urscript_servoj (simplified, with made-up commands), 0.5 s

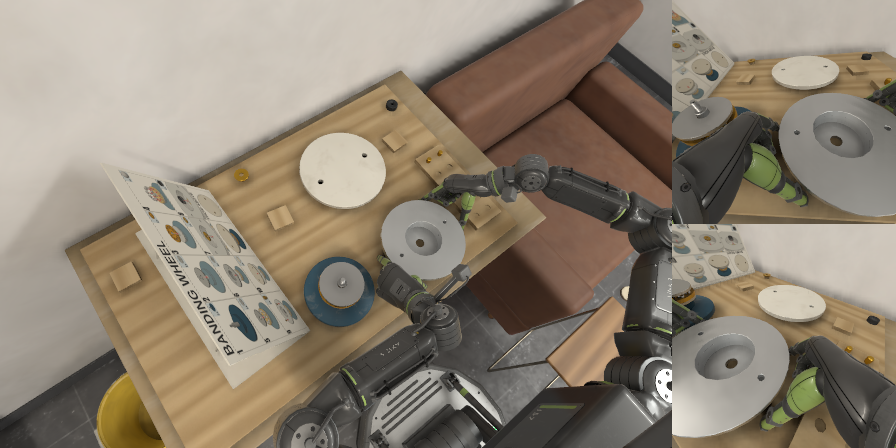R joints 97 61 -94 94 111 -49 18, 536 -211 32, -15 47 -87, 95 31 1, 71, tips 15 -12 123, 15 105 124, 7 44 74, -10 40 66, -21 39 60. L joints 100 24 -94 118 52 -80 131, 475 -32 32, 18 -47 -86, -94 -35 0, 71, tips 15 12 123, 15 -105 124, 6 -44 75, -10 -40 67, -21 -39 60. Torso joints 254. Base. Camera 380 304 904, 29 -29 -91, -58 -81 8
right: servoj([1.6921, 1.0655, -1.6350, 1.6350, 1.9414, -0.8485, 0.3144])
right: rq_move(65)
right: set_thumb([0.015, -0.012, 0.123])
right: set_index([0.015, 0.105, 0.124])
right: set_middle([0.007, 0.044, 0.074])
right: set_ring([-0.010, 0.040, 0.066])
right: set_little([-0.021, 0.039, 0.060])
left: servoj([1.7493, 0.4161, -1.6451, 2.0578, 0.9032, -1.3937, 2.2806])
left: rq_move(65)
left: set_thumb([0.015, 0.012, 0.123])
left: set_index([0.015, -0.105, 0.124])
left: set_middle([0.006, -0.044, 0.075])
left: set_ring([-0.010, -0.040, 0.067])
left: set_little([-0.021, -0.039, 0.060])
set_torso([0.254])
set_base([0.000, 0.000, 0.0000])

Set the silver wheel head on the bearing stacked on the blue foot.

right: servoj([1.7323, 1.0486, -1.6856, 1.6868, 1.9096, -0.8085, 0.3909])
right: rq_move(68)
right: set_ring([-0.010, 0.041, 0.066])
left: servoj([1.7428, 0.3484, -1.6376, 1.9908, 0.9041, -1.3987, 2.2786])
left: set_thumb([0.016, 0.012, 0.123])
left: set_middle([0.006, -0.043, 0.074])
set_base([0.000, 0.000, -0.0001])
